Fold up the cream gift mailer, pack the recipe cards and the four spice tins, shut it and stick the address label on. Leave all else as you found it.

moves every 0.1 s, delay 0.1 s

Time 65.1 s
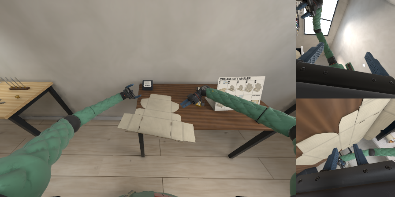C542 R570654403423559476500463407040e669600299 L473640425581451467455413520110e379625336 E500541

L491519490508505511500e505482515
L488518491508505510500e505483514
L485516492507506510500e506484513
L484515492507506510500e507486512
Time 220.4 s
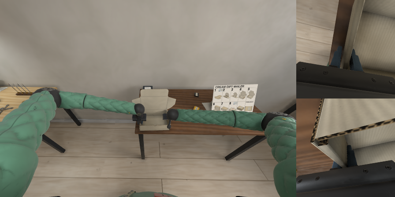C541 R546687396500588548400501498009e654604320 L478690379494599514600506499021e369587348 E500541

Re496507500 L500497506505500500500
L500495512509500500500
L499494515512500499500
L499495516514500499500
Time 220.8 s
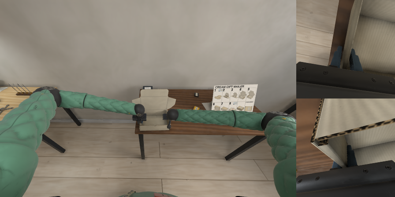C541 R546688396500588547400501498009e653604320 L479689383494597523600506499021e369587348 E500541

L499494518515500499500
L500494518516500499500
L500494517515500499500
L500495514513500499497e501505500
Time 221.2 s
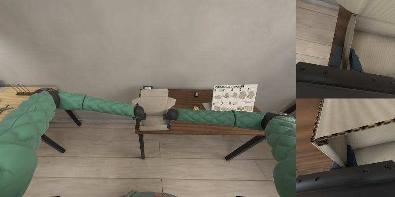C541 R546688396500588547400501498009e654604320 L479688390496590544600504500021e368589347 E500541

L499496510510500500500
L499497506506500500500
L499498502502499500497
hold
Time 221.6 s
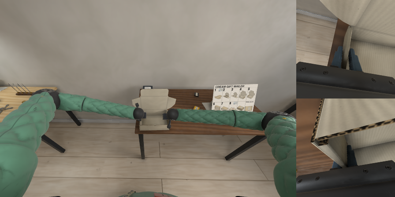C541 R546687396500588547400501498009e654603320 L479686394497584554600503501015e368589347 E500541

L499499500501500500497
hold
L499499500500500500497
hold
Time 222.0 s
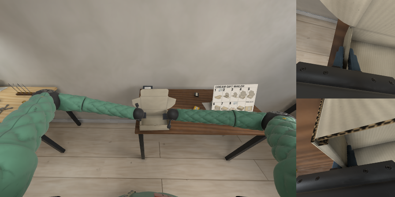C541 R546687396500588547400501498009e654603320 L479686394497584554600503501012e367589347 E500541

L500499500500500500497
hold
L500499499
hold
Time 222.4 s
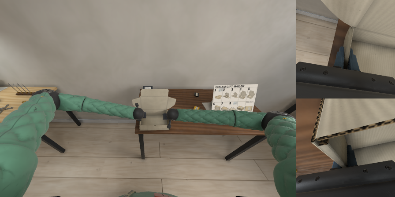C541 R546687396500588547400501498009e654603320 L479686394496584554600503502010e368589347 E500541

hold
hold
hold
hold
